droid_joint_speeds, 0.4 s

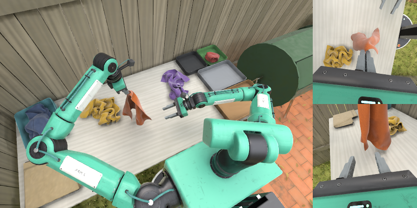R joints 56 54 -75 133 64 -30 2, 446 -29 199, 25 86 -45, 96 -27 1, 51. L joints 99 43 -74 102 110 -97 -31, 550 155 397, -3 -26 -97, -100 9 1, 2. Torso joints 658. Base. Camera 47 252 1067, 47 -25 -85, -44 -90 2

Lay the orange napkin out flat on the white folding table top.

[-0.87, -0.34, 0.49, 0.28, -1.62, -0.55, 1.12, 0.60, 0.00, 0.00, 0.00, 0.00, 0.00, 0.00, 0.00, 0.96, 0.000, 0.000, 0.000, 0.000]
